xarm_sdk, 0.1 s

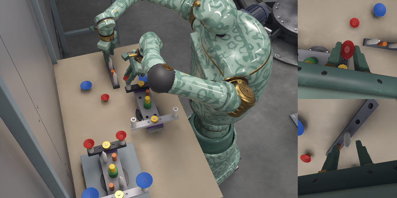R 506 -235 113, 0 0 -100, -52 -85 0, 38. L 439 -42 161, 49 4 -87, 8 -100 0, 28. Base. Camera 503 857 1223, -10 -59 -80, -99 16 1
right.set_servo_cartesian([505.7, -235.0, 113.3, 179.8, -0.1, -31.3])
right.set_gripper_position(297)
left.set_servo_cartesian([438.8, -41.7, 161.0, -179.8, -29.2, 4.4])
left.set_gripper_position(214)
base.move(0.0, 0.0, 0.0)

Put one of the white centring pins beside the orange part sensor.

right.set_servo_cartesian([506.2, -235.1, 90.7, 179.8, -0.1, -31.3])
left.set_servo_cartesian([439.4, -41.8, 153.5, -179.7, -29.0, 4.4])
left.set_gripper_position(185)
